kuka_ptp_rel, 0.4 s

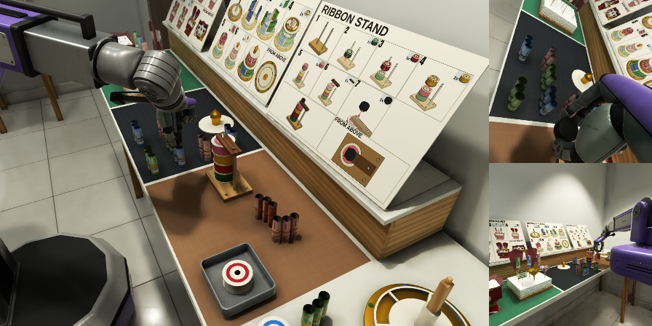R joints 40 84 118 35 -96 -109, 532 -276 155, 1 0 -100, 36 93 0, 25, tips 15 24 122, 24 64 123, 6 65 122, -8 29 67, -17 31 59. Torso joints 715. Base. Camera 444 -988 616, 27 74 -61, 94 -35 0

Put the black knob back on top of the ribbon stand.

PTP_REL {A1 -3.19, A2 2.77, A3 51.0, A4 -2.91, A5 -9.01, A6 -9.15}
GRIP(10.3)
